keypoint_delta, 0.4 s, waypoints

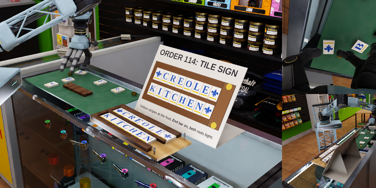R -316 635 1866, -3 100 -8, -44 -8 -90, 44, tips 0 -35 158, 30 124 157, 0 33 161, -30 124 157. Camera 678, 0 39 92, 100 -1 0

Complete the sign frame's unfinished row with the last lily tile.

R498527500500499501500500501t500500500i500500500m500500500r500499501
